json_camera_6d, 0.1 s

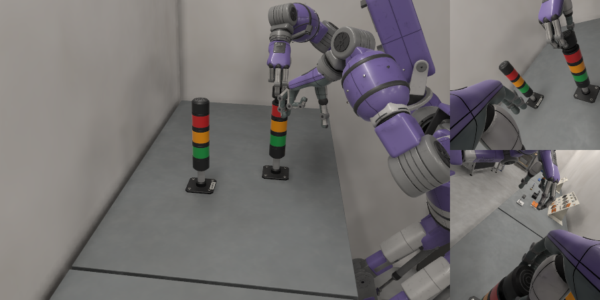R 166 -178 1394, -1 91 43, -18 42 -89, 41, tips 15 18 124, 24 74 125, 6 74 125, -10 43 56. L 192 -79 1140, -2 90 43, 78 28 -55, 91, tips 15 7 124, 24 -100 126, 7 -100 125, -10 -40 66. Base. Camera 718, 1 -90 -43
{"right": {"position": [0.166, -0.178, 1.394], "rotation": [0.984, 0.087, -0.157, -0.179, 0.416, -0.891], "gripper": 0.041, "thumb": [0.015, 0.018, 0.124], "index": [0.024, 0.074, 0.125], "middle": [0.006, 0.074, 0.125], "ring": [-0.010, 0.043, 0.056]}, "left": {"position": [0.192, -0.079, 1.140], "rotation": [0.622, -0.332, 0.709, 0.783, 0.281, -0.555], "gripper": 0.091, "thumb": [0.015, 0.007, 0.124], "index": [0.024, -0.100, 0.126], "middle": [0.007, -0.100, 0.125], "ring": [-0.010, -0.040, 0.066]}, "base": [0.000, 0.000, 0.000]}

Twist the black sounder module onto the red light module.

{"right": {"position": [0.168, -0.176, 1.394], "rotation": [0.984, 0.087, -0.157, -0.180, 0.416, -0.891], "gripper": 0.027, "thumb": [0.019, 0.059, 0.110], "index": [0.022, 0.052, 0.119], "middle": [0.005, 0.054, 0.118], "ring": [-0.010, 0.043, 0.056]}, "left": {"position": [0.192, -0.079, 1.140], "rotation": [0.622, -0.332, 0.709, 0.783, 0.281, -0.555], "gripper": 0.091, "thumb": [0.015, 0.007, 0.124], "index": [0.024, -0.100, 0.126], "middle": [0.007, -0.099, 0.125], "ring": [-0.010, -0.041, 0.065]}, "base": [0.000, 0.000, 0.000]}
